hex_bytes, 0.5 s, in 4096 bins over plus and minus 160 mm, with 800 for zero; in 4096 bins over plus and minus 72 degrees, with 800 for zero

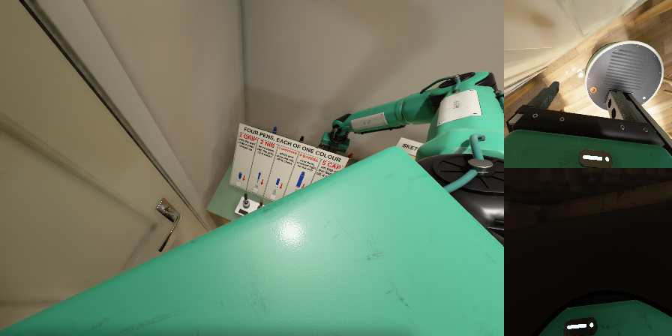R 363 829 550, -1 100 0, 93 1 -38, 26. L -296 970 -123, 0 100 0, 90 0 43, 110. Base. Head -26 60. Camera 1676, 0 87 50, 100 0 0

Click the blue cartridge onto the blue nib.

8067FF818800800800FF8800800800800800800000800800800800800
